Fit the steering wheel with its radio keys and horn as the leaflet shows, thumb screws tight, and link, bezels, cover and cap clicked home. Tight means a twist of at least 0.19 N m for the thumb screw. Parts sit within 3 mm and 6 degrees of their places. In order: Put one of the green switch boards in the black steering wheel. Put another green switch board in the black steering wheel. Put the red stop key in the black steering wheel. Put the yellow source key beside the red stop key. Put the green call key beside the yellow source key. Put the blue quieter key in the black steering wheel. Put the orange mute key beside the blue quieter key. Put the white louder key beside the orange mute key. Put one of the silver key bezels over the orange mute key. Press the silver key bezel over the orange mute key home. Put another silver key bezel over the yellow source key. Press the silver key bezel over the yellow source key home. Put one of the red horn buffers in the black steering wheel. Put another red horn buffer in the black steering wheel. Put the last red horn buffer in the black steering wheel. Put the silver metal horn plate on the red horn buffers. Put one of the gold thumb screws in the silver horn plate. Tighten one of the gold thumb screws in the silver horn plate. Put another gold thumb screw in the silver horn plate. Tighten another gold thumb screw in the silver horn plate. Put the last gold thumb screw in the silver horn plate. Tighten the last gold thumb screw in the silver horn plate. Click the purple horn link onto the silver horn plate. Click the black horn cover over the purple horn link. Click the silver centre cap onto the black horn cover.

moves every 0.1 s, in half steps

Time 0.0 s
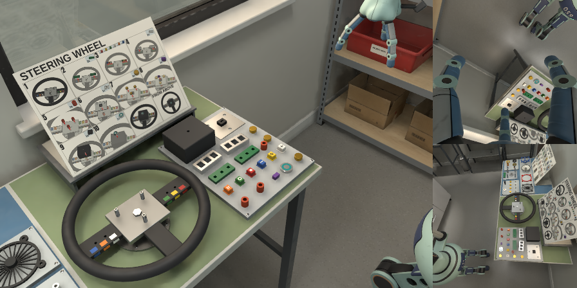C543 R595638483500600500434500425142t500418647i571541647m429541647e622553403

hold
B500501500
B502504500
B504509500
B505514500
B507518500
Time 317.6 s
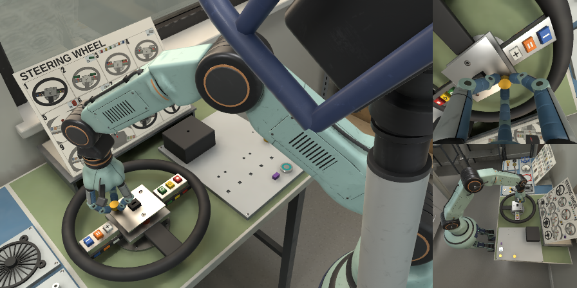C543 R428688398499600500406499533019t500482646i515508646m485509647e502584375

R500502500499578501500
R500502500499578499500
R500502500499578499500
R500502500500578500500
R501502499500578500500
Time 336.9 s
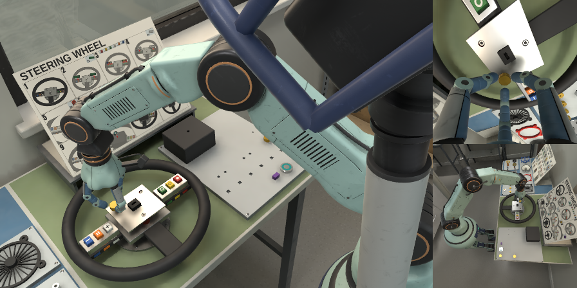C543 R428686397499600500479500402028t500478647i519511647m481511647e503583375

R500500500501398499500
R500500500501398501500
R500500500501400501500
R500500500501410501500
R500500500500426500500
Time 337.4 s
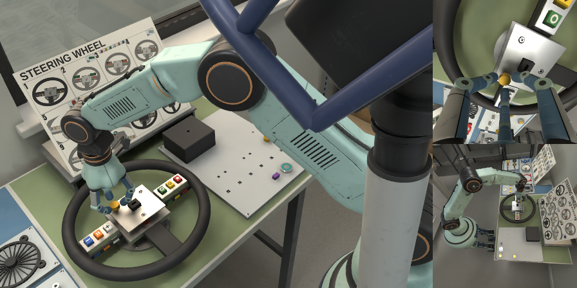C543 R428686397499600500564501423028t500478647i519511647m481511647e503583375

R500500500500446500500
R500500500500462500500
R500502500500480500500
R500506500
R500506500
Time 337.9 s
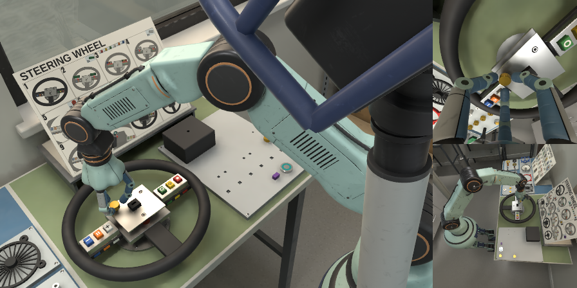C543 R428686397499600499584501446028t500478647i519511647m481511647e502584375

R500506500
hold
hold
hold
Rt500505500i495497500m505497500
hold
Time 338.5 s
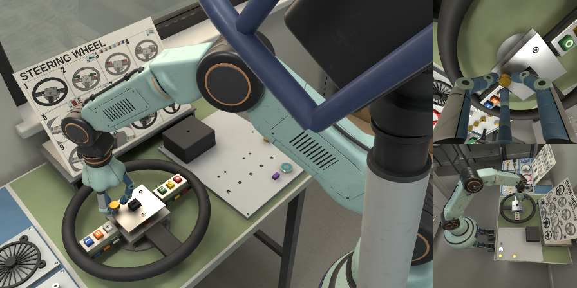C543 R428687397499600499584501446024t500480647i517510647m483510647e502584376

Rt500505500i495497500
Rt500501499i498499499m501499499
Rt500504498i494497497m505497497
Rt500507497i490494495m509495495
Rt500509496i488493493m512494494
hold
hold
Ri489493494
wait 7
R500500500500518500500
R500500500500540500500
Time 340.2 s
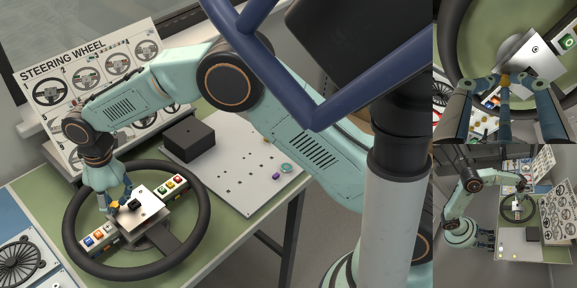C543 R428687397499600499581501442019t500482646i515509646m486509646e502584376

R500500500500562500500
R500500500500580500500
R500500500500588500500
R500500500499590499500m510493495
R500500500499590499500
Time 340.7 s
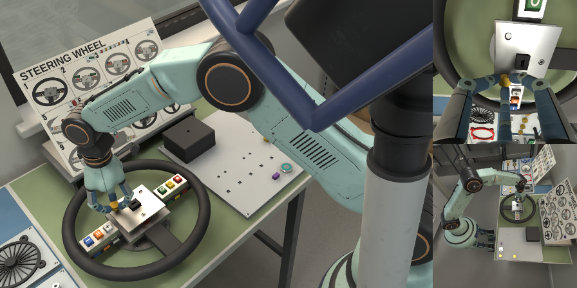C543 R428687397498600500531500405019t500482646i516508646m486509646e502584375

R500500500499588499500
R500500500500590500500
R500500500499590501500
R501500499499590501500
R501500499499590499500
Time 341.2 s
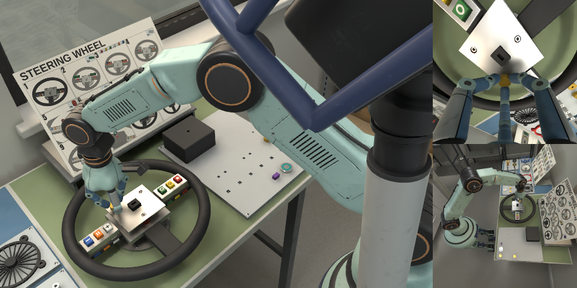C543 R428687397498600500443499418019t500482646i515508646m485508646e502584375

R500500500499590499500
R500500500497590500500
R501498499499592501500
R501498499500588500500
R501500499499590499500
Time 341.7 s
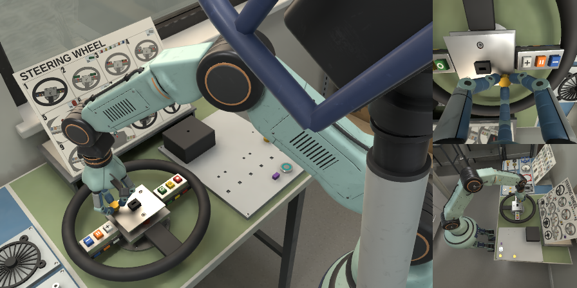C543 R428687398499600500401499488019t500482646i515509646m485508646e502584375

R501500499497588500500
R501500499499590501500
R501498499500590500500
R501498499499590499500
R500500500497590500500
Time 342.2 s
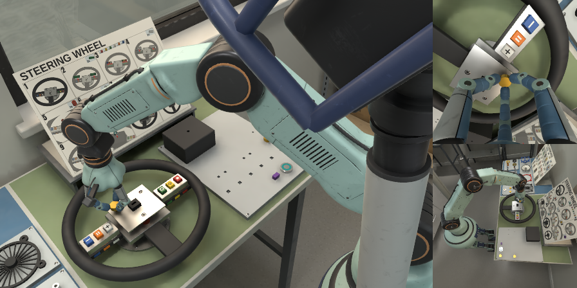C543 R428687398499600500424499565019t500483646i515509647m485509646e502584375

R500498500499590501500
R500498497500590500500
R500500497500588500500
R500500500499588501500
R500498500499590501500
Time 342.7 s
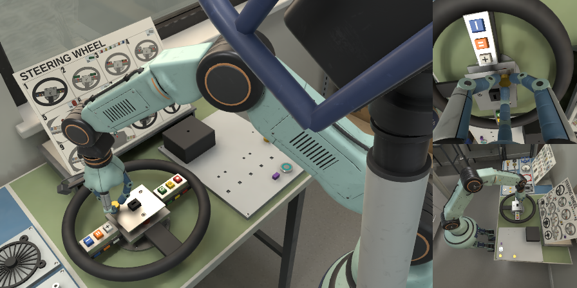C543 R428687398499600500497500600019t500482646i516509647m486509646e502584375

R500498500497590500500m509492495
R499498499499590499500
R500498500500592500500
R500500500500590500500
R500498500499590501500
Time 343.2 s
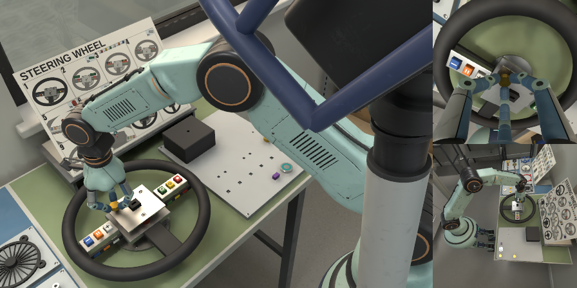C543 R428687398499600500573501569019t500482646i515509647m485508646e502584375

R500498500499590501500
R500498500500586500500
R500498500499570499500
R500500500500552500500
R500500500500528500500
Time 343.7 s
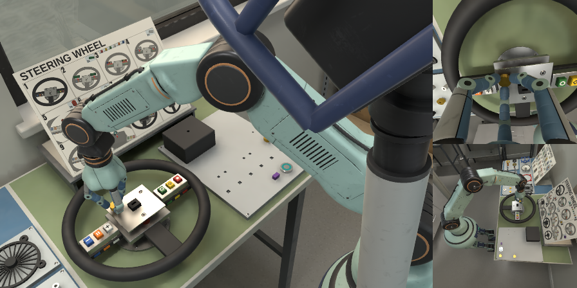C543 R428687398499600500600501506019t500482646i515508646m485508646e502584375

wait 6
Rt500504498i494497497m505497497
Rt500501500i499500500m501500500
Rt500498500i502501500m498501500
Rt500497500i503501500m497501500
hold
hold
Ri501501500m498501500
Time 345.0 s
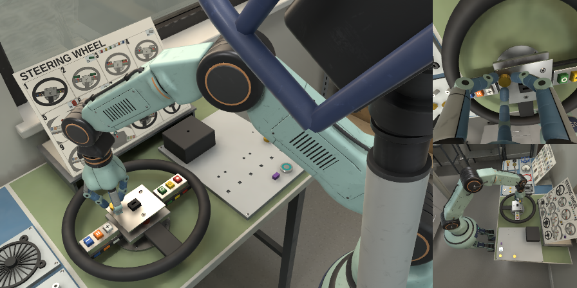C543 R428687398499600500600501502026t500479646i519510647m481510646e502584375

Rm499502500
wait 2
R500496500
R500494500500498500500
R500494500500488500500
R500494500500474500500t500499500
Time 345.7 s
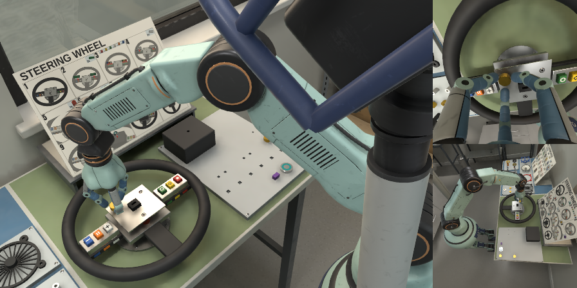C543 R428686398499600500600501506027t500479646i519511647m481511647e503583375

R500496500500454500500
R500498500501434501500
R500500500501418501500
R500500500501406499500
R500500500501400499500
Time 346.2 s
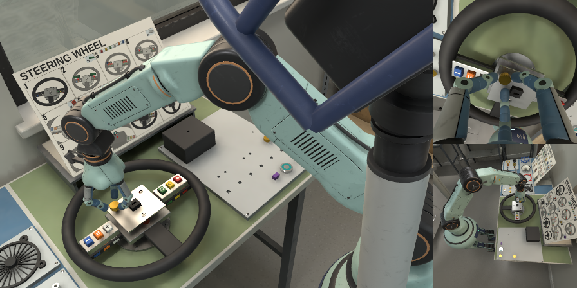C543 R428686398499600500582501558028t500478646i519511647m481511647e503583375

R500500500500400500500
R500500500501398501500
R500500500501398501500
R500500500500398500500
R500500500501398499500
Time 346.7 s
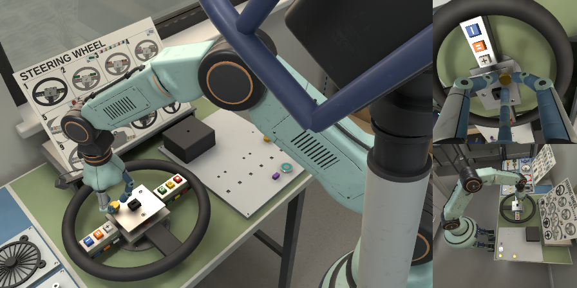C543 R428686398499600500492500600028t500478646i519511647m481511647e503583375

R500500500503398500500
R500500500501398501500
R500500500500398500500
R500500500501400499500
R500500500501400499500
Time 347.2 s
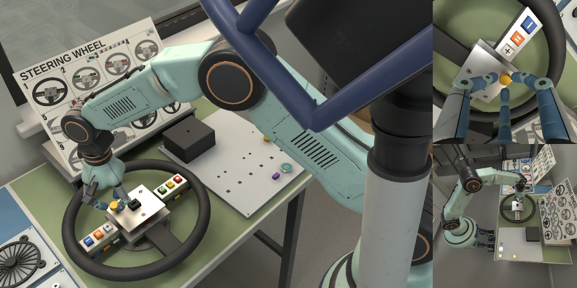C543 R428686398499600500414499551028t500478646i519511647m481511647e503583375

R500500500500400500500
R500500500500398500500
R500500500501400501500
R500500500501398501500
R500500500501400499500
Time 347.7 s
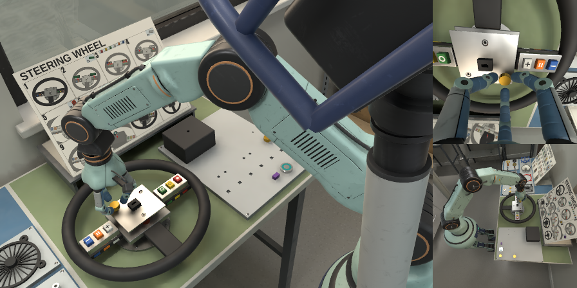C543 R428686397498600500408498460028t500478646i519511647m481511647e503583375

R500500500501398499500
R499500499501398501500
R500500500501398501500
R500500500503400500500
R500500500501398499500
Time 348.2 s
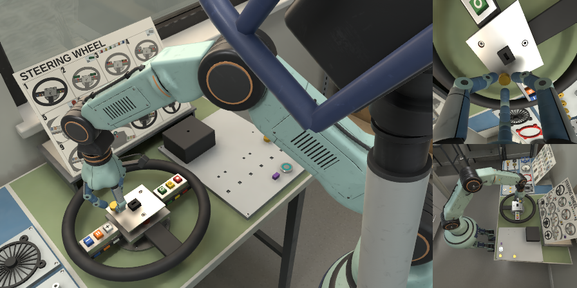C543 R428686397499600500469499405028t500478646i519511647m481511647e503583375

R500500500500398500500
R500500500501398501500
R500500500501400501500
R500500500503412500500
R500500500501426499500
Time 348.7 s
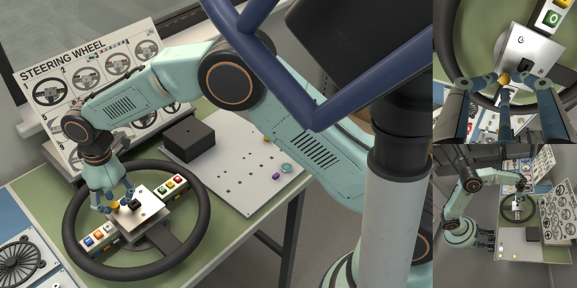C543 R428686397499600500564501423028t500478646i519511647m481511647e503583375

R500500500500444500500
R500500500500464500500
R500502500500482500500
R500506500
R500508500
